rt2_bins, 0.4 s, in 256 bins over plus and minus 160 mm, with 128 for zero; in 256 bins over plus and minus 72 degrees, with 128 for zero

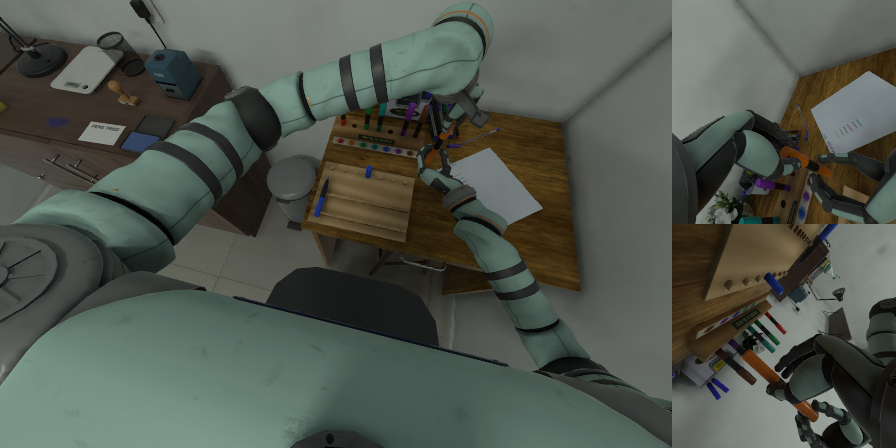R 509 -126 135, 100 -2 0, 2 100 3, 17, tips 13 25 105, 18 54 106, 3 55 106. L 519 -127 210, 0 -3 -100, -80 59 -2, 11, tips 13 -26 104, 20 -49 105, 5 -50 105. Base. Camera 126 13 577, 33 11 -94, 22 -97 -3

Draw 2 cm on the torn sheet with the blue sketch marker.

0 110 140 126 128 137 129 179 128 127 128 128 129 128 128 129 128 134 146 127 128 128 128 255 127 129 128 128 127 128 128 128 129 128 128 128
